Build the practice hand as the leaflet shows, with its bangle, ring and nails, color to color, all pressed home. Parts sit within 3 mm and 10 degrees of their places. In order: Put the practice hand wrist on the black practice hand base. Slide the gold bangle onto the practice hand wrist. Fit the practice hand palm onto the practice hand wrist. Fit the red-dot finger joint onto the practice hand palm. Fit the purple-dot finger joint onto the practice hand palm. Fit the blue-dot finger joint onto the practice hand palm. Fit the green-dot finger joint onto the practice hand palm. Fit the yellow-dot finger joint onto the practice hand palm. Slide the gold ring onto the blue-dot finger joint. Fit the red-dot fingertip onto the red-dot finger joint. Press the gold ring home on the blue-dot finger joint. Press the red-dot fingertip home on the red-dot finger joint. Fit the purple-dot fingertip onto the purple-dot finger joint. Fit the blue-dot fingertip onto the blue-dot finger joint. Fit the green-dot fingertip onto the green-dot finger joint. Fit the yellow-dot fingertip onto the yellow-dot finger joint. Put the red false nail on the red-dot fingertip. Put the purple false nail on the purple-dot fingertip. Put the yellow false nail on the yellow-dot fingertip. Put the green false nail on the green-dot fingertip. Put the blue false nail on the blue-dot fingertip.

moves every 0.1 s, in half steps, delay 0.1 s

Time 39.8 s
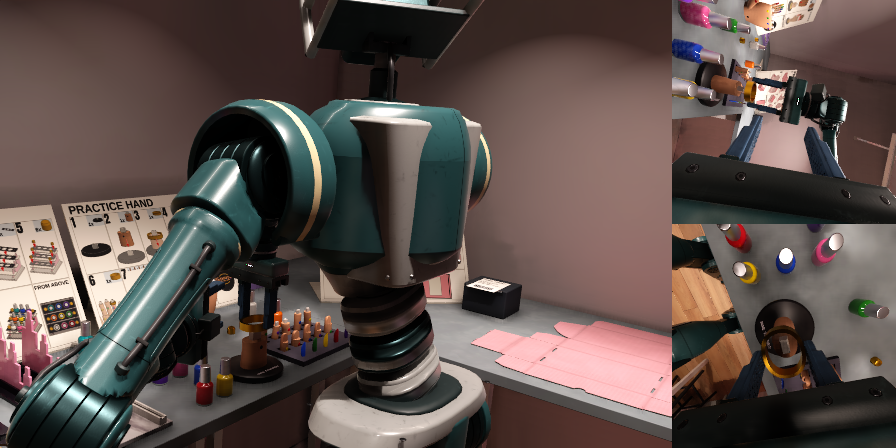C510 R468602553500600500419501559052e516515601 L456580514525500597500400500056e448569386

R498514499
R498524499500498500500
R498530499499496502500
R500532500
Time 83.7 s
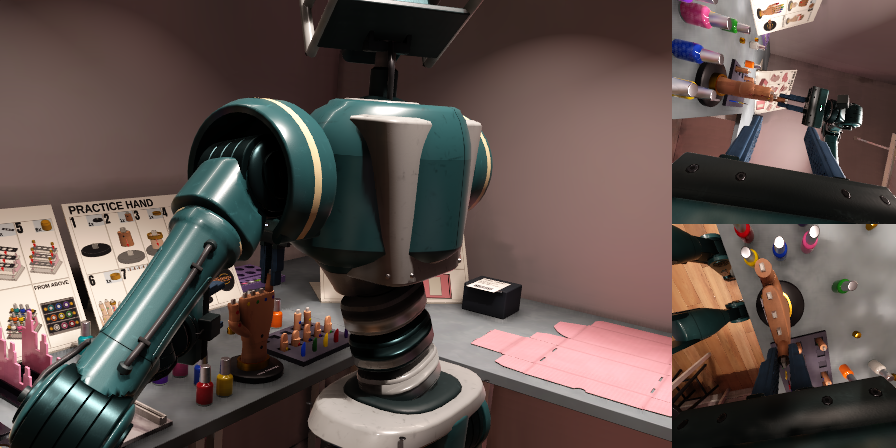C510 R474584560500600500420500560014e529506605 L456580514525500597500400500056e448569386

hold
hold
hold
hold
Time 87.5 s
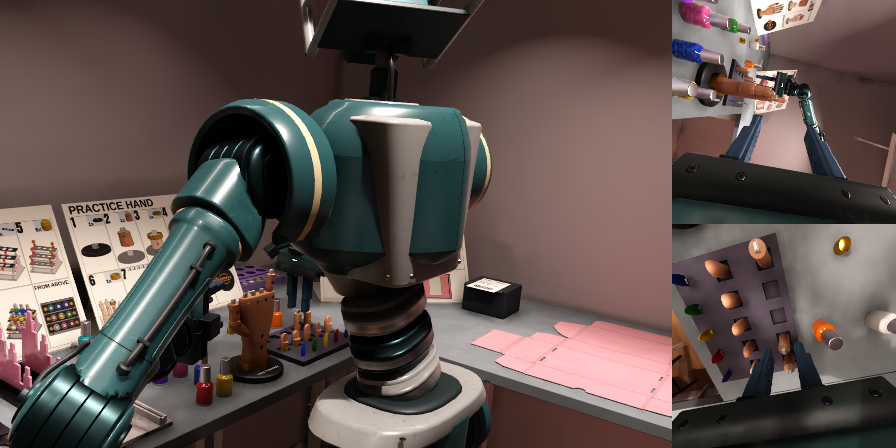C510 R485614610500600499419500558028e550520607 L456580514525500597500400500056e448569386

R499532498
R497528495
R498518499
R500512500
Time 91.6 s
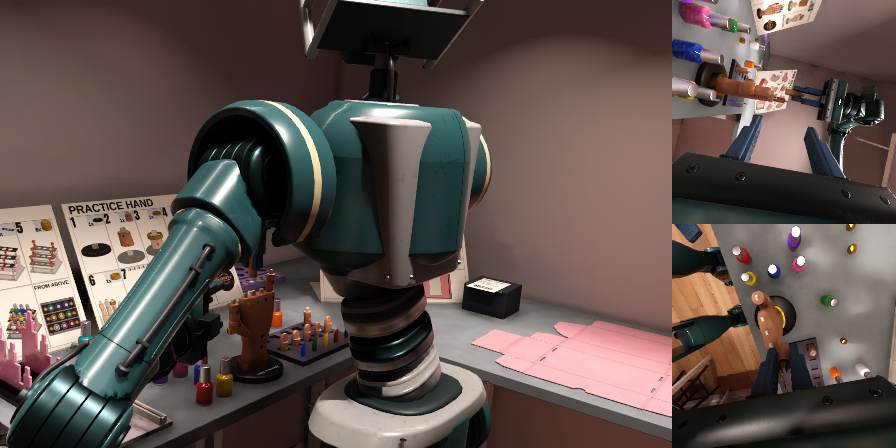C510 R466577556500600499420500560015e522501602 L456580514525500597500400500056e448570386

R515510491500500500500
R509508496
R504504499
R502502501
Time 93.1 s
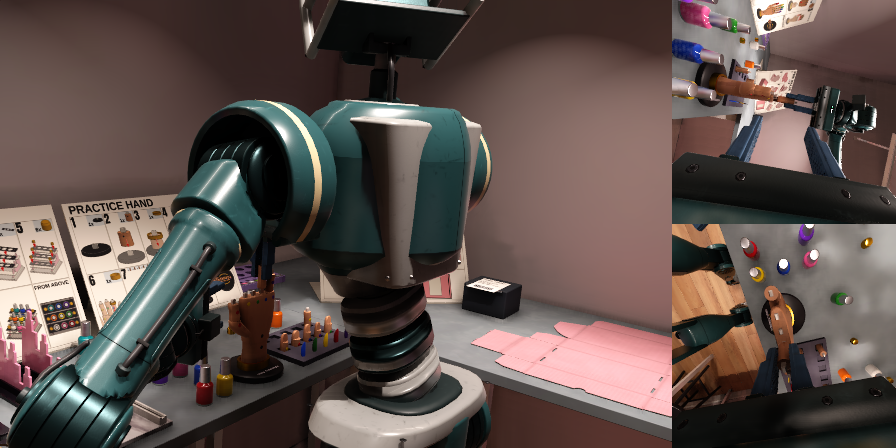C510 R469580554500600499420500560015e523503602 L456580514525500597500400500056e448570386

R500508500
R500506500
hold
hold
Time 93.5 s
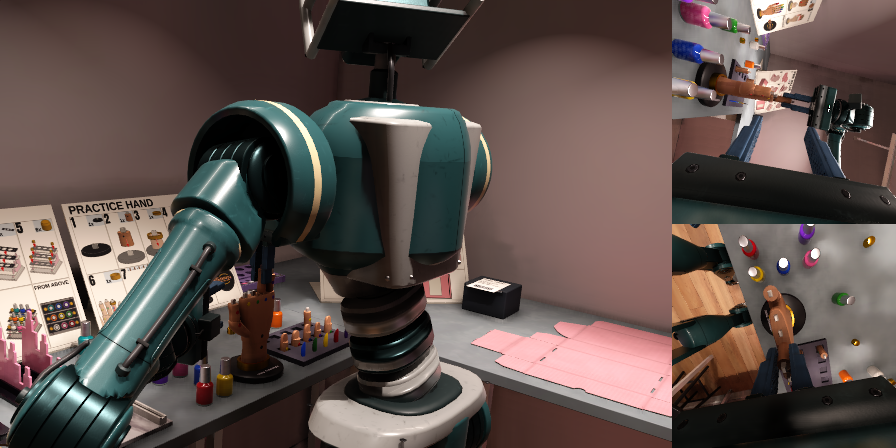C510 R469582554500600499420500560015e523504602 L456580514525500597500400500056e448570386

hold
R502502501
hold
R500506500
R501508498
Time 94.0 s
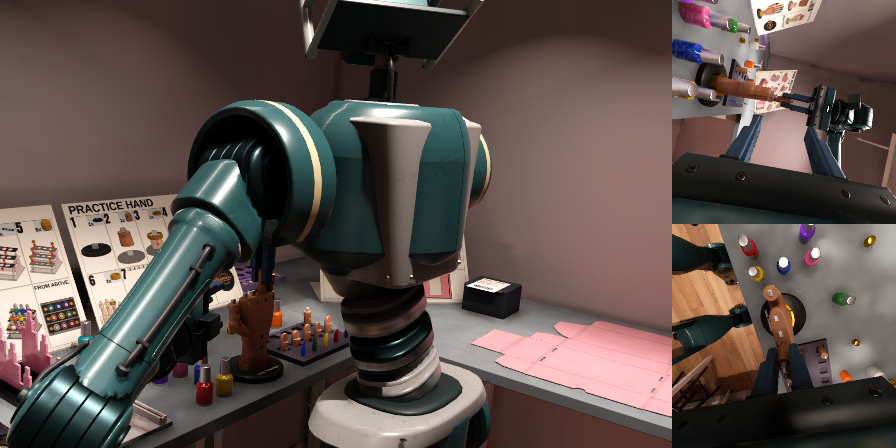C510 R470583555500600499420500560015e523504603 L456580514525500597500400500056e448570386

R501512498
R501514498
R500518500
R500520500
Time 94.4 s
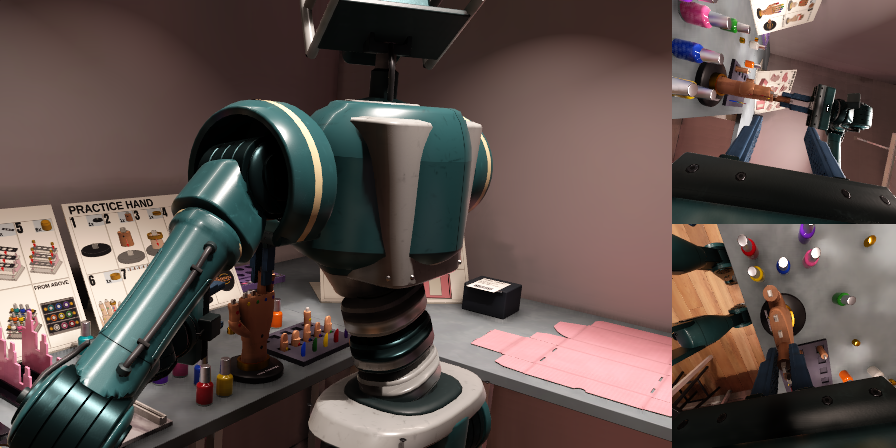C510 R469583554500600500420500560015e522504602 L456580514525500597501400500056e448570386

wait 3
R501518498
R501516498
R502512499
R502508499
R502504499
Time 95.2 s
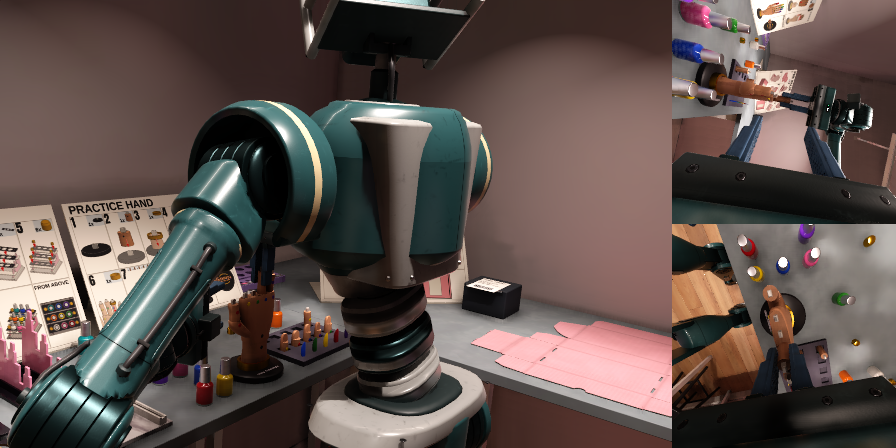C510 R470583554500600500420500560015e523504602 L456580514525500597500400500056e448570386

R502500499
R500498500
Re499492498
hold
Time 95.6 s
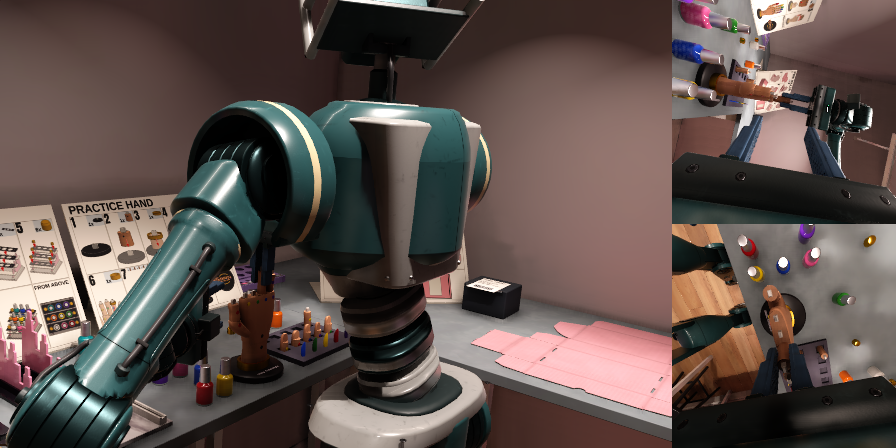C510 R470583555500600499420500560015e523504603 L456580514525500597500400500056e448570386

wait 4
R500496500
hold
hold
R500496500500500500514
R500496500500500500513
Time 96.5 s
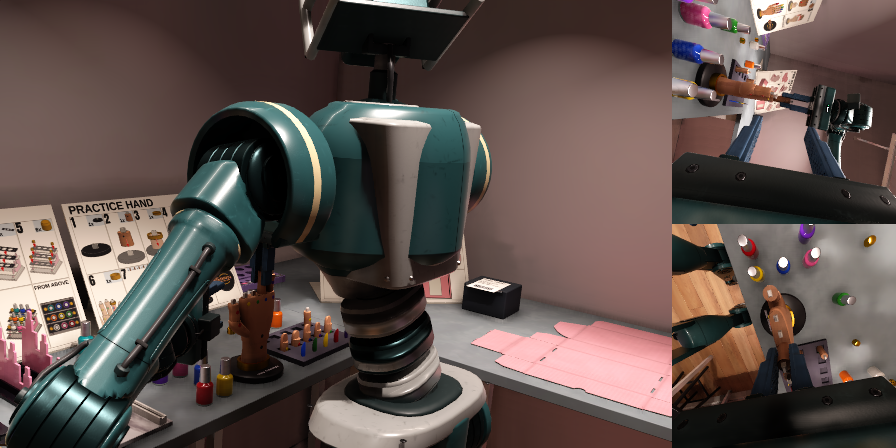C510 R469583555500600499420500560016e523503602 L456580514525500597500400500056e448570386

hold
hold
hold
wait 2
R500494500
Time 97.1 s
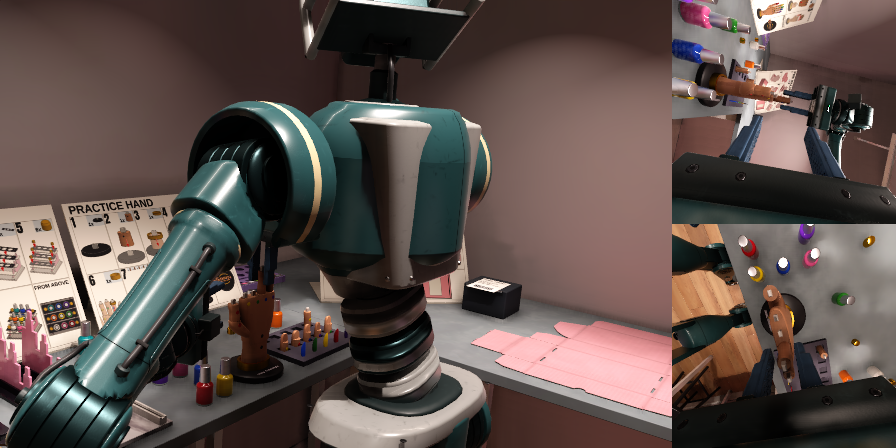C510 R469582555500600499420500560028e523503602 L456580514525500597500400500056e448570386

R499486502
R499470502
R499460502
R497456510
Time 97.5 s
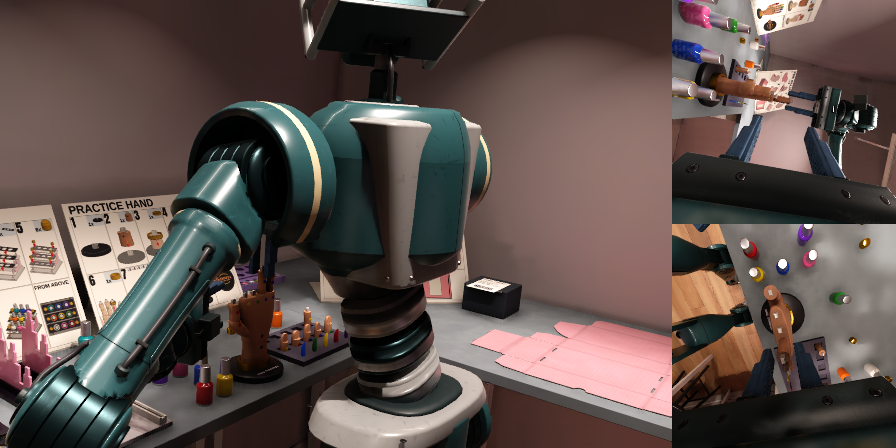C510 R469577555500600499420500560028e524501602 L456580514525500597500400500056e448570386

R494462521500498500504
R491476541
R491492560
R491508574
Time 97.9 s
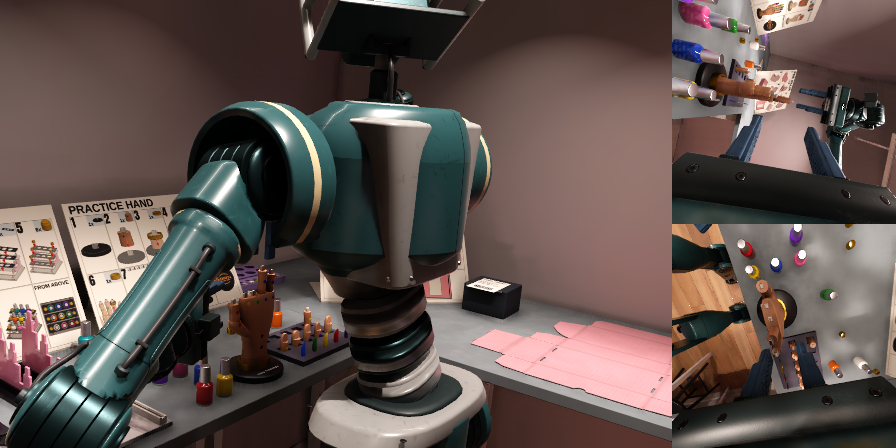C510 R468571563500600499420500559032e530500603 L456580514525500597500400500056e448570386

R493520583500498500500e530514510
R495536575
R498550564502498501500
R501568550
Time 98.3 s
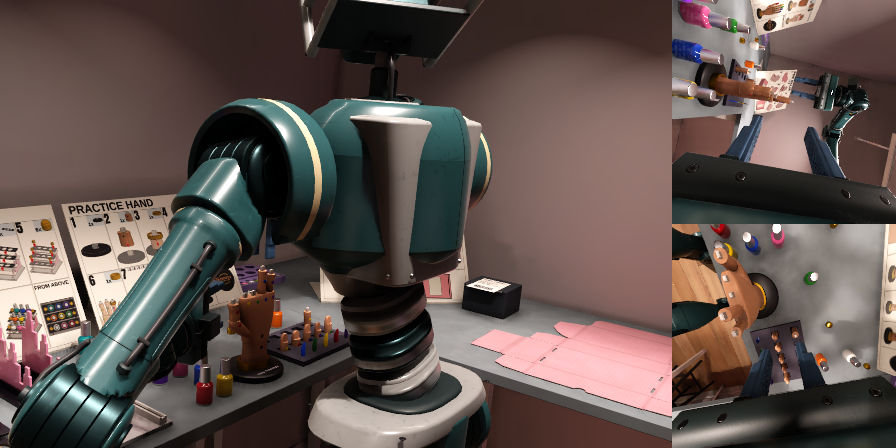C510 R467578579500600499419500558032e535504605 L456580514525500597500400500056e448569386

R504578538
R505584530
R502580525
R500570515e487526501
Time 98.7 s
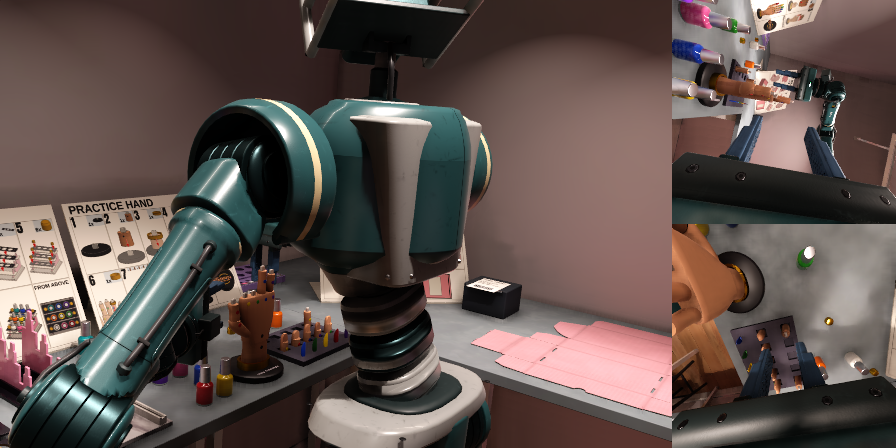C510 R468596586500600499419500558032e535513606 L456580514525500597500400500056e448569386

R498560506e484520498 Le498498499
R500548500
R502538501
R502526501
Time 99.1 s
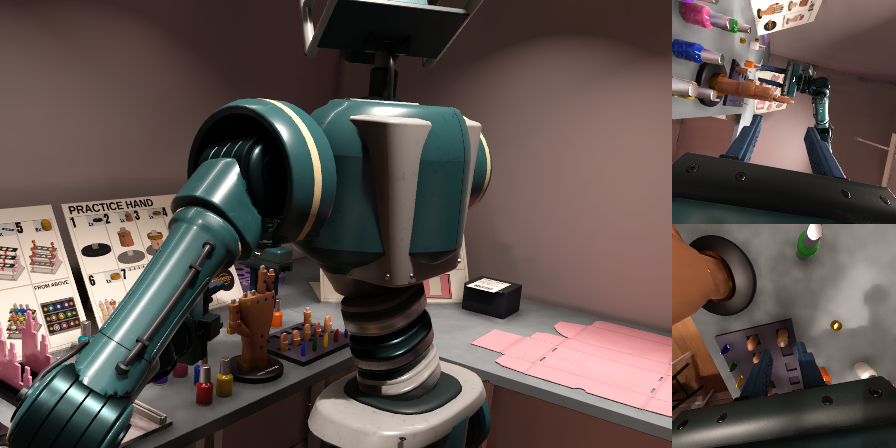C510 R468606587500600500419500558032e532517606 L456580514525500597500400500056e448569386

R500516500
R501508498
hold
hold
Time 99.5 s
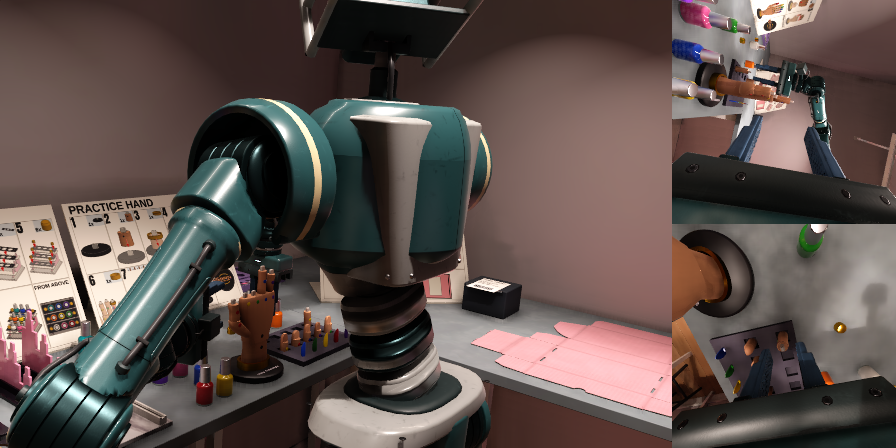C510 R468609587500600500419500558032e532518606 L456580514525500597500400500056e448569386

hold
R499504502500500500496
R501510502
R501518502
R503524503
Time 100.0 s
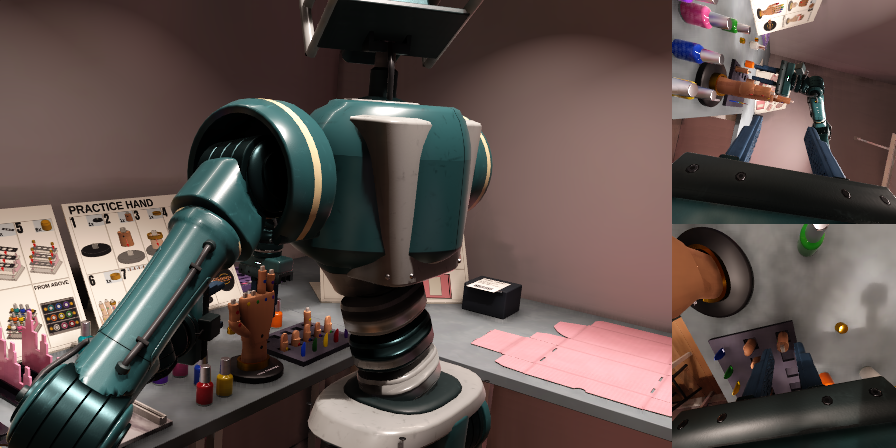C510 R468610587500600500419500558028e532518606 L456580514525500597500400500056e448569386

R504528501
R504530501
R500530500
R500528500
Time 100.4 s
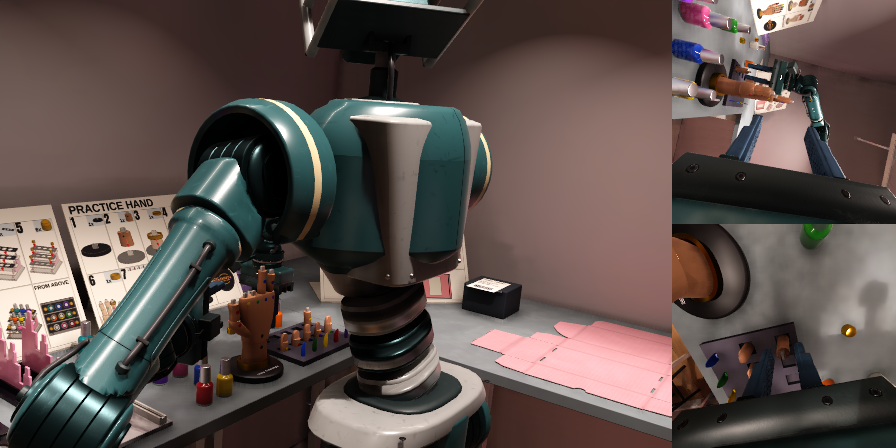C510 R469617587500600500419500558028e530522606 L456580514525500597500400500056e448569386

R501520498
R501514498
hold
hold
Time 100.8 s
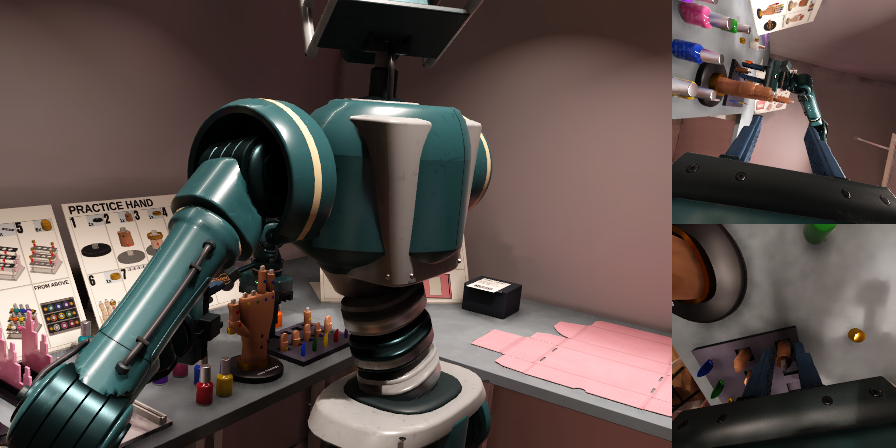C510 R469620587500600500419500558028e529524606 L456580514525500597500400500056e448569386

hold
R500500500500500500480
hold
hold
hold
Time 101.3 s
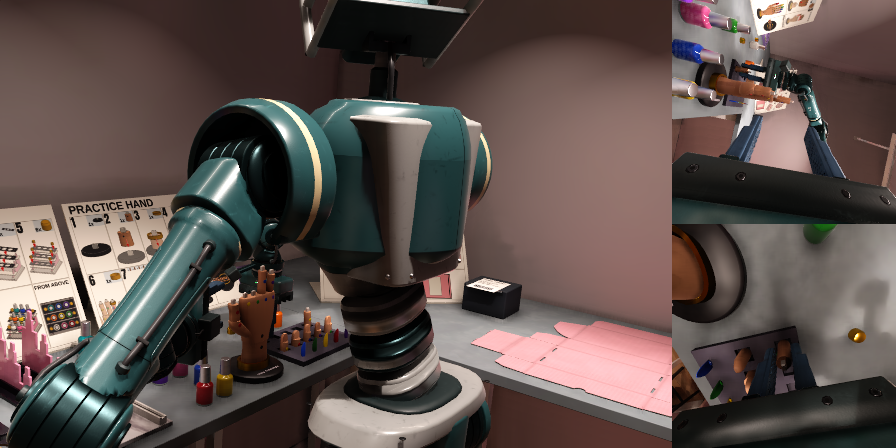C510 R469620587500600500419500558017e529524606 L456580514525500597500400500056e448569386

hold
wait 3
R500492500
R500484500
R499474502
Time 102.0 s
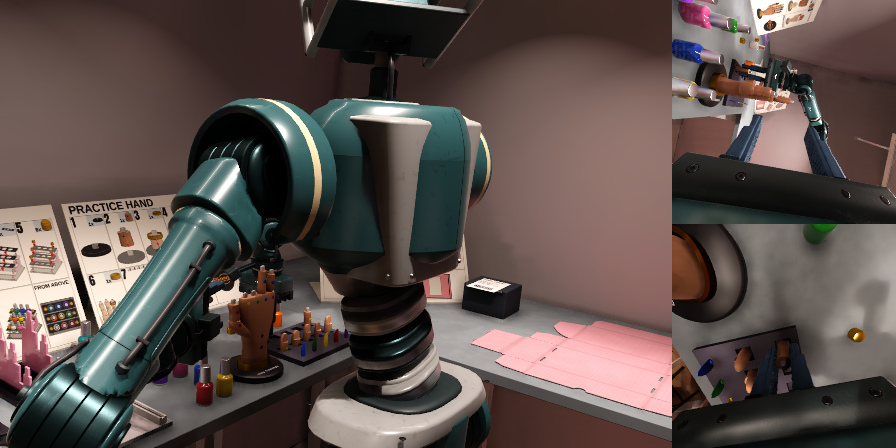C510 R469619587500600500419500558016e529524606 L456580514525500597500400500056e448569386

R498464499
R499452498e509472504
R499442496e510468503
R497434487e506466500
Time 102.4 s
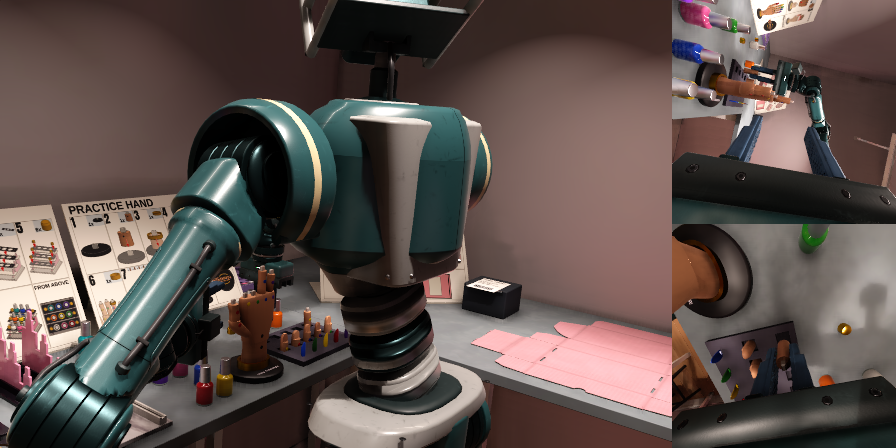C510 R468609587500600500419500558016e532518606 L456580514525500597500400500056e448569386

R491428479
R488422474
R485414471
R483424461
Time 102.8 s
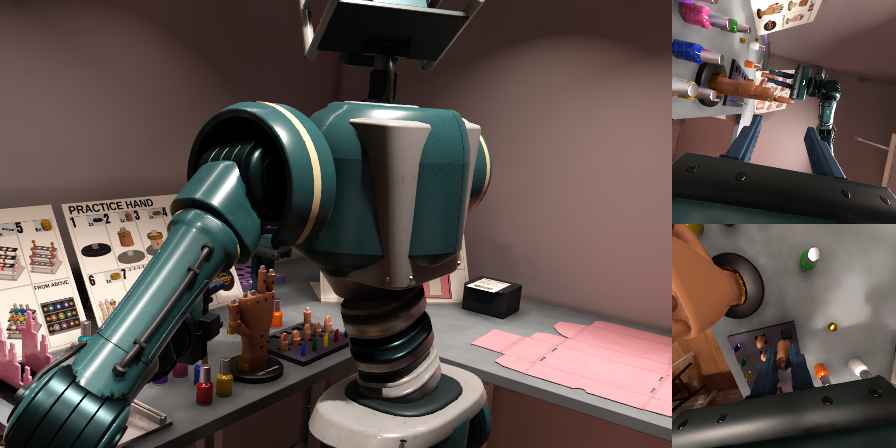C510 R466592582499600500419500558016e533510606 L456580514525500597500400500056e447569386

R478434449
R474446441498502499500
R473456437e455470484
R474462433500502500500
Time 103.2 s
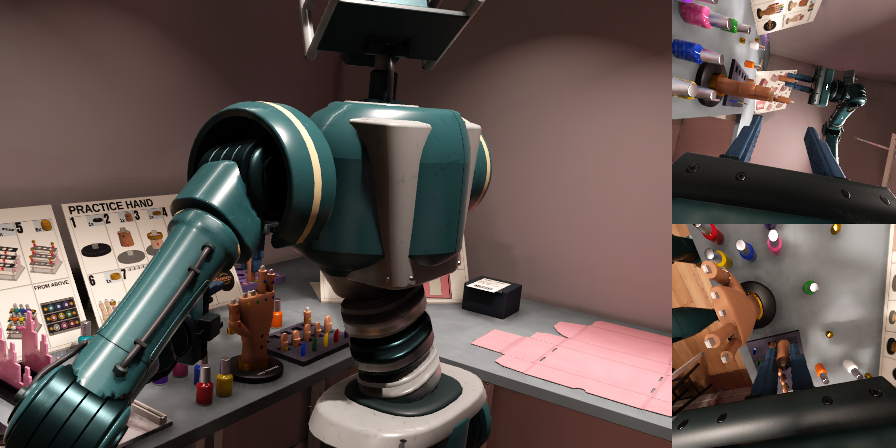C510 R461580570500600499419500559016e525504603 L456580514525500597500400500056e448569386

R475466431
R488480437
R502490447
R521498460500502500500
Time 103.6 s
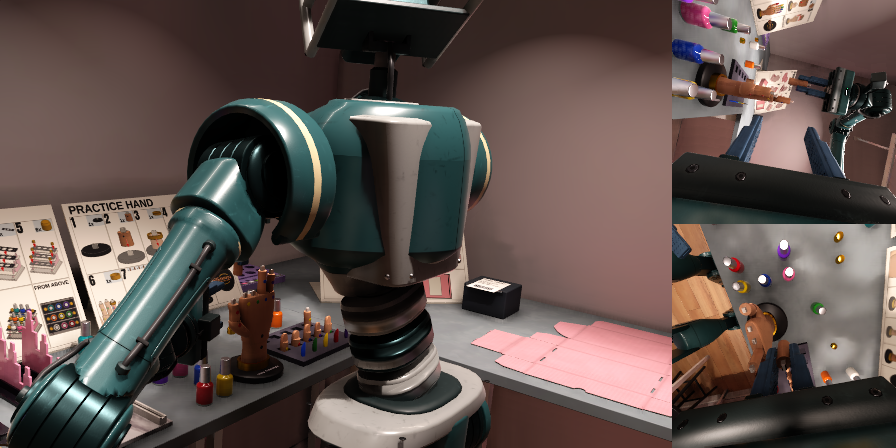C510 R458575556500600500419500559016e517501600 L456580514525500597500400500056e448569386

R531504467
R531508475
R527512482
R521512491
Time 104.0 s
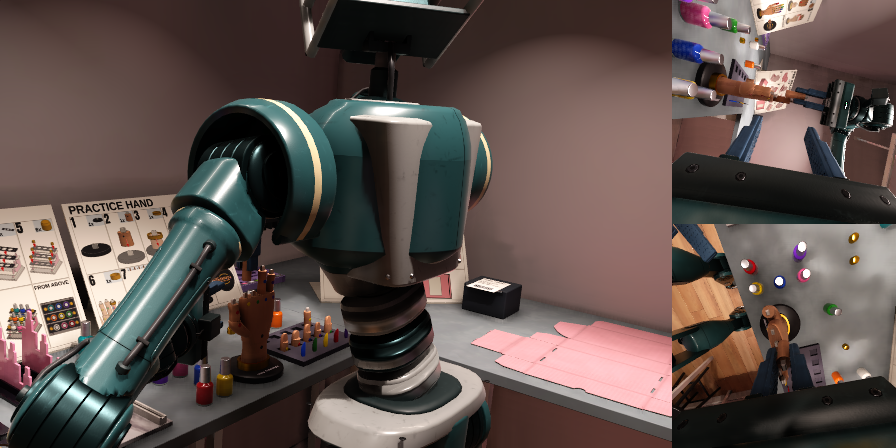C510 R464576550499600500420500560016e517501600 L456580514525500597500400500056e448569386

R515510498
R508506500
R504504501
R502502501
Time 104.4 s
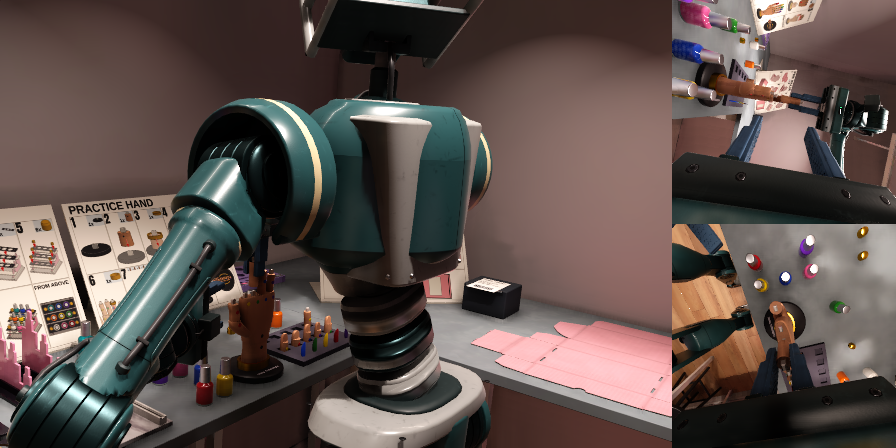C510 R466578550500600500420500560016e518501600 L456580514525500597500400500056e448569386

hold
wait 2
R500502500
hold
R499504502
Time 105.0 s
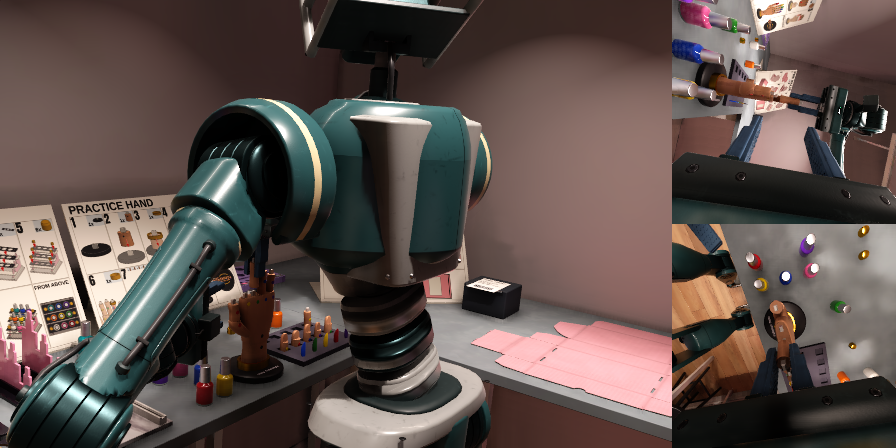C510 R467578550500600500420500560016e518501600 L456580514525500597500400500056e448569386

R499506502
R499508502
R500510500
R500510500
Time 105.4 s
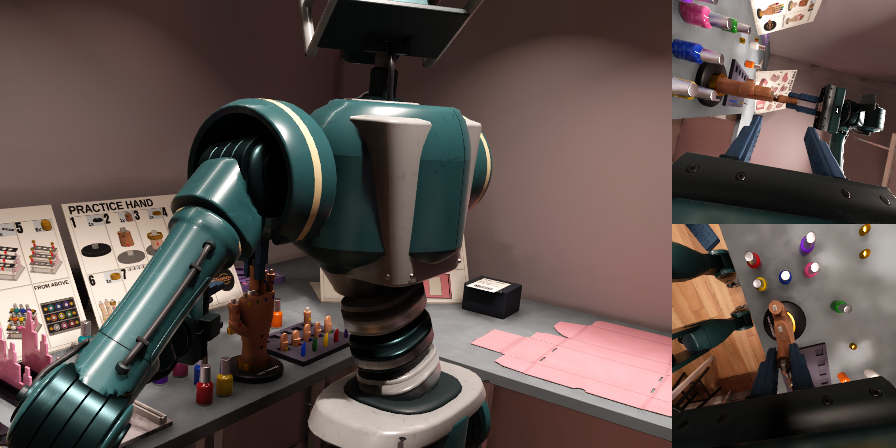C510 R467580550500600500420500560016e518502601 L456580514525500597500400500056e448569386

R499510502
R499508502
R500506500
R500504500
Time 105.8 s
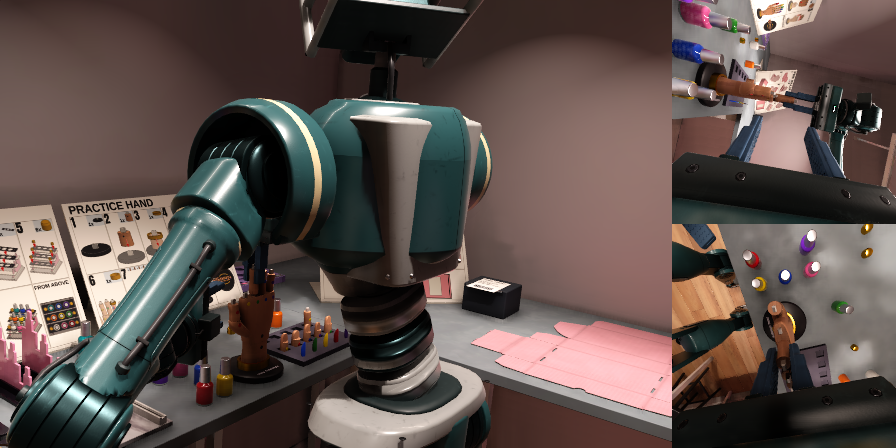C510 R467581551500600500420500560016e518503601 L456580514525500597500400500056e448569386

hold
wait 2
R500502500
R500504500
R500508500
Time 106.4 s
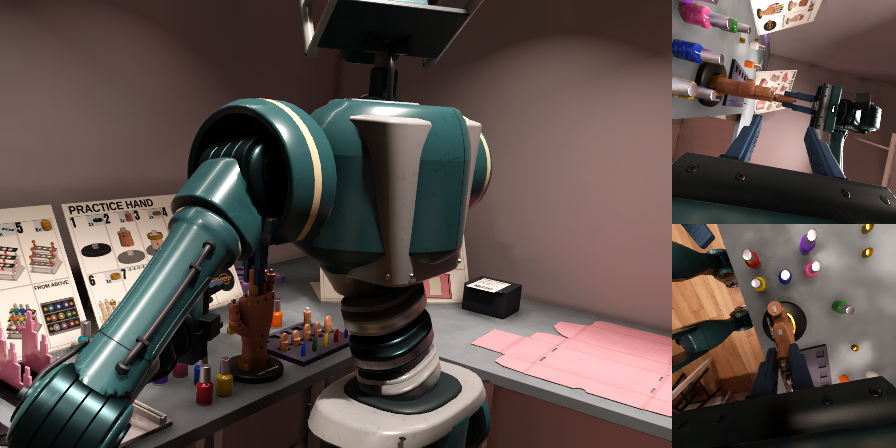C510 R467582551500600500420500560016e518504601 L456580514525500597500400500056e448569386

R500510500
R500512500e496500499
R500516500e496502499
R500520500e496506499
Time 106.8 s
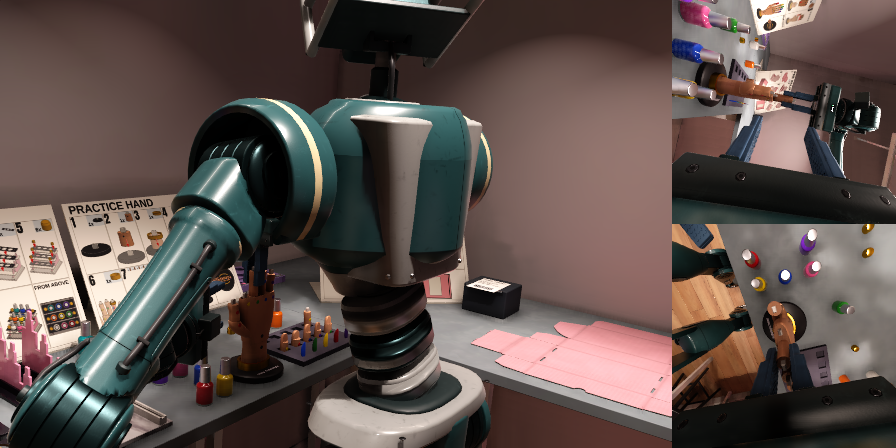C510 R466582550500600500420500560016e517503601 L456580514525500597500400500056e448569386

hold
R501522502
hold
hold
R501520502
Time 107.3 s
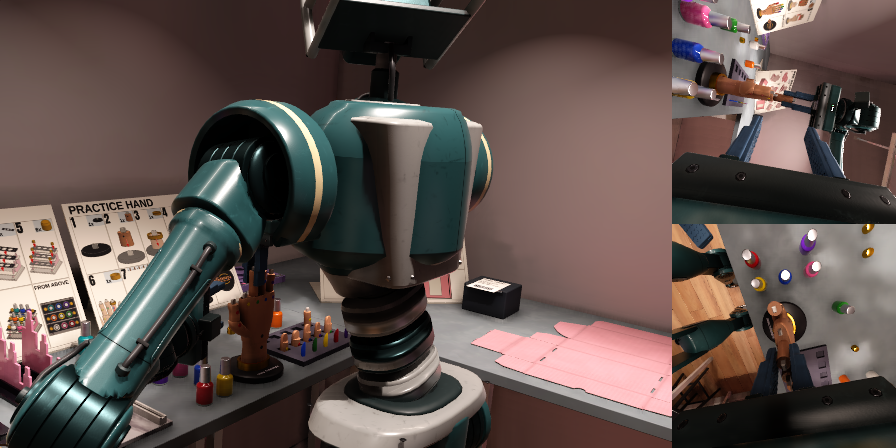C510 R466582550500600500420500560016e517503600 L456580514525500597500400500056e448569386

R499516502
R500514500
R500510500
R500506500
R502504501
R502500501
R500500500
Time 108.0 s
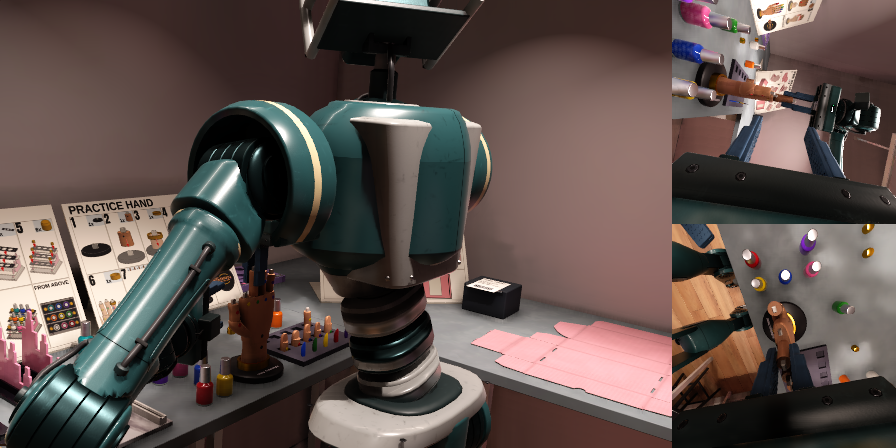C510 R467582550499600500420500560016e518503600 L456580514525500597500400500056e448569386

hold
hold
R500500500500500500514
R500500500500500500512
hold
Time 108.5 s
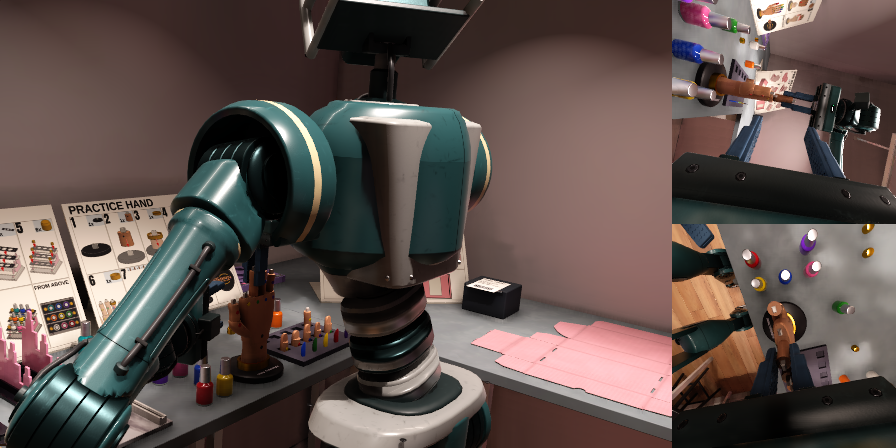C510 R467582550500600500420500560025e518503600 L456580514525500597500400500056e448569386

hold
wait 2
R500492500
R499484498
R498472499
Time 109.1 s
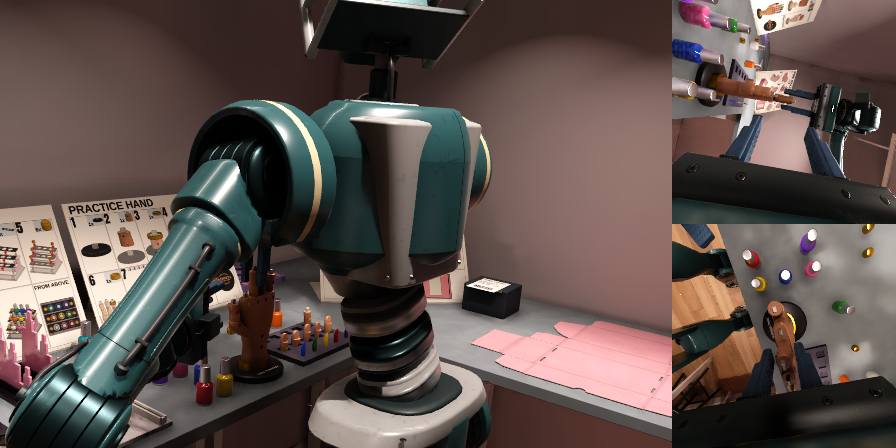C510 R466581550499600500420500560028e518502600 L456580514525500597500400500056e448569386

R499462504
R501456511
R505458520500500500504
R508468539
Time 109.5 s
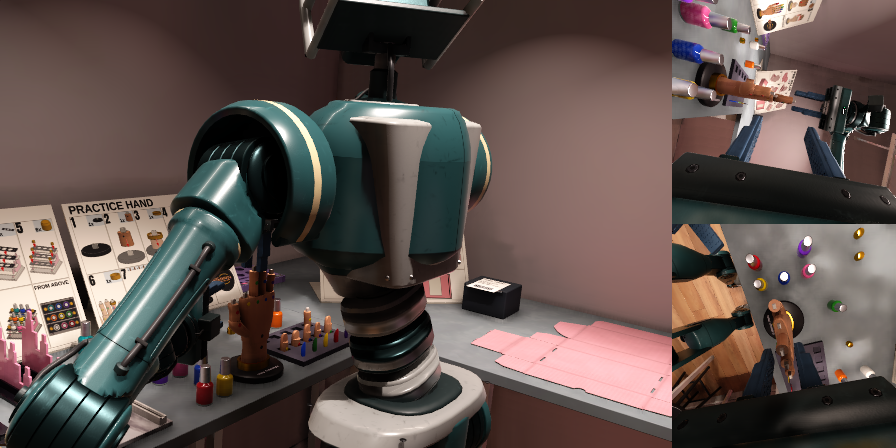C510 R467573552499600500420500560028e522499601 L456580514525500597500400500056e448569386

R513480559498498499500
R520494575e564506517
R523504585501498498500
R523512587
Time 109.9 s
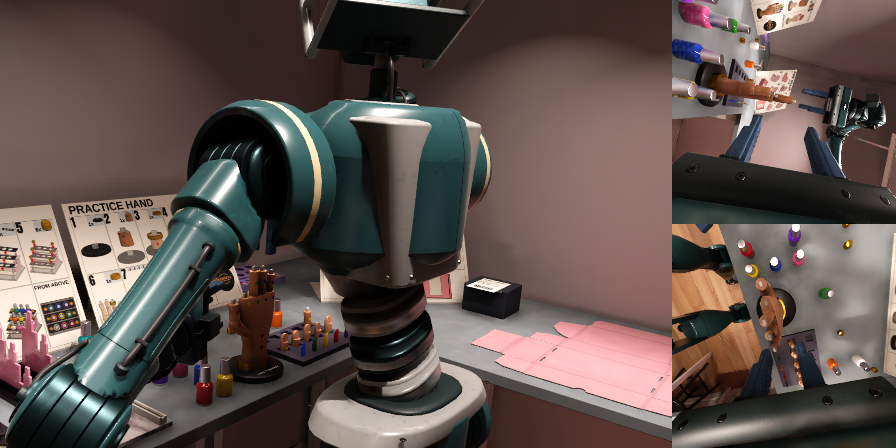C510 R470569565500600499419500559032e535500604 L456580514525500597500400500056e448569386

R524520589502498501500
R525530585
R526538581
R528544574
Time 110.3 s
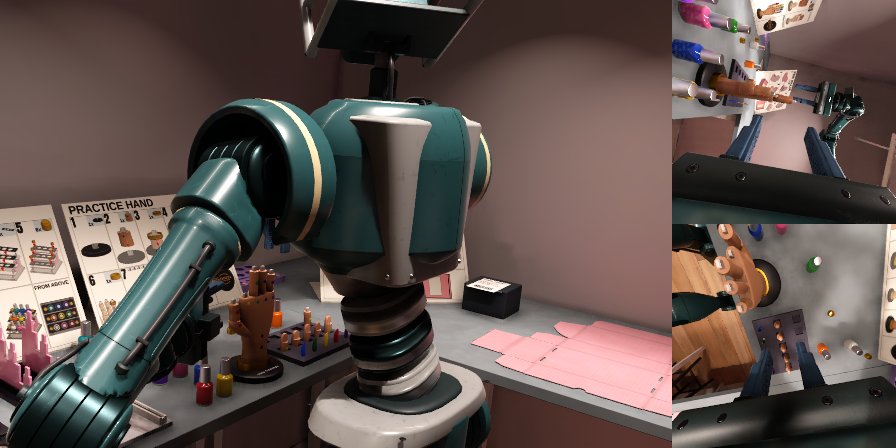C510 R475574584499600499419500558032e547506606 L456580514525500597500400500056e448569386

R532550568e541522500
R532554568500500500500e535520499
R531554570e529522499
R529554570
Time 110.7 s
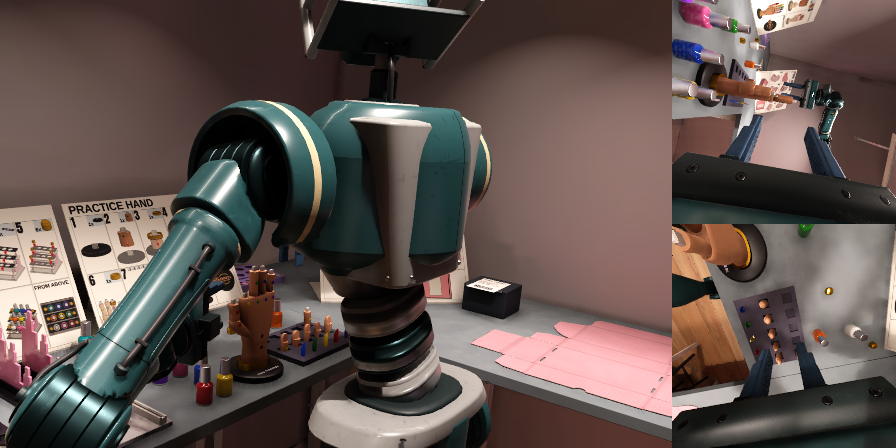C510 R481584597500600499419500558032e554510606 L456580514525500597500400500056e448569386

R528556567
R526556560
R520554551
R517552538
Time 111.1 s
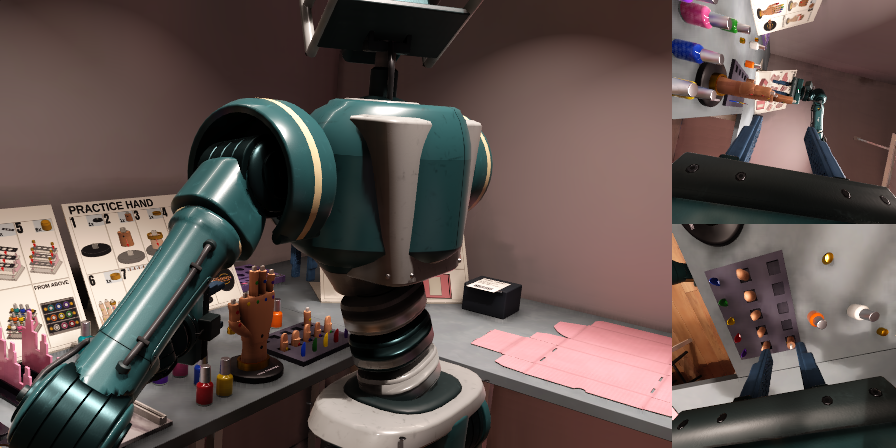C510 R488597612500600499419500558032e558515606 L456580514525500597500400500056e448569386

R512548524
R509542515
R506534510
R504524507
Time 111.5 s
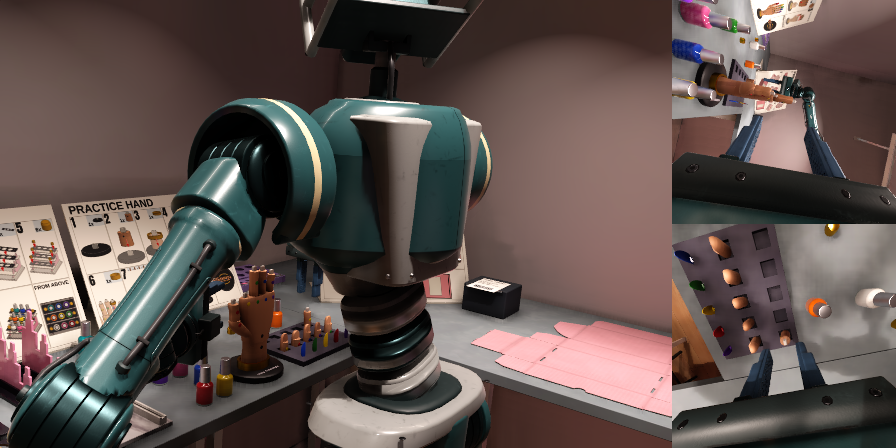C510 R490607617500600499419500558032e557518607 L456580514525500597500400500056e448569386

R501514502
R500506500
R500502500
hold
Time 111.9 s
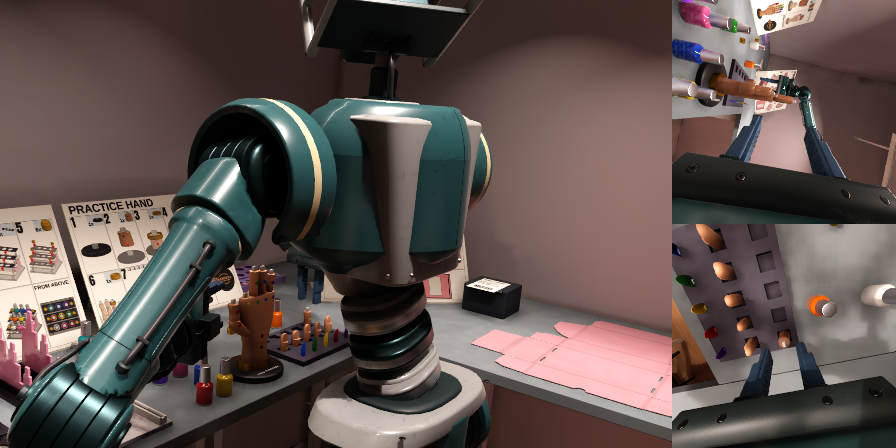C510 R491610618500600499419500558032e557519607 L456580514525500597500400500056e448569386

hold
R498504499500500500496
R498510499
R498520499
R498526499500500500506
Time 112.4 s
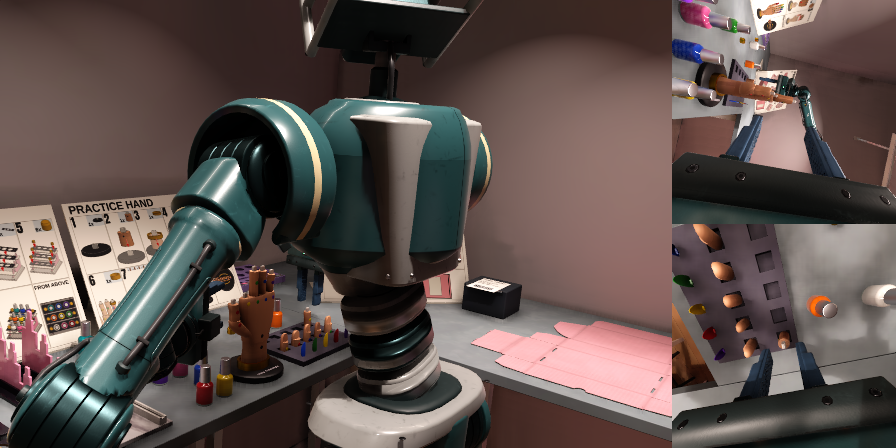C510 R490611618500600499419500558032e556520607 L456580514525500597500400500056e448569386

R496528499e481504503
R496528499
R498528499
R502526501
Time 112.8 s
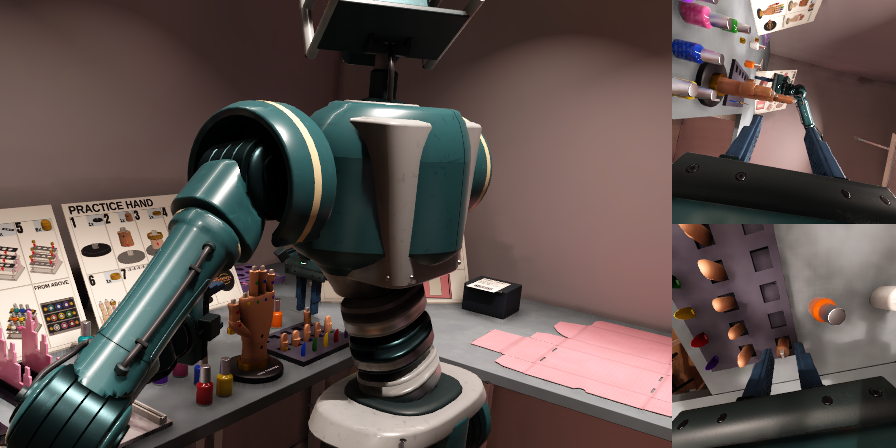C510 R490617618500600499419500558028e552521607 L456580514525500597500400500056e448569386

R500520500
R500512500
hold
hold
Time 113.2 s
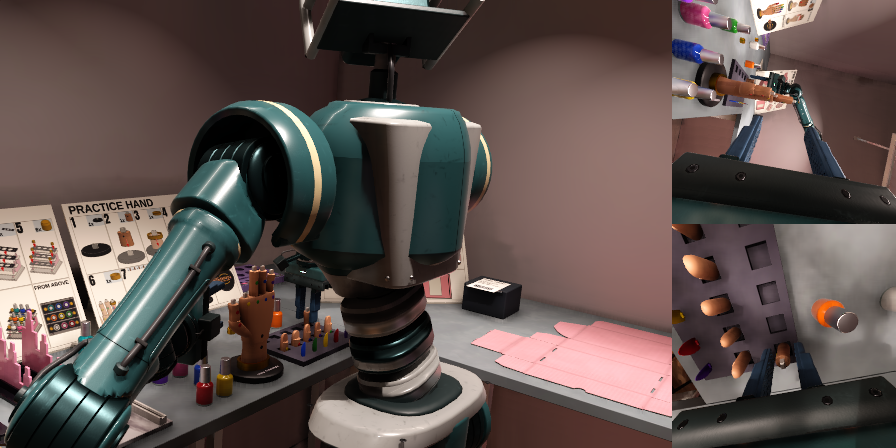C510 R490621618500600499419500558028e551523607 L456580514525500597500400500056e448569386

R498500499
hold
R500500500500500500480
hold
hold
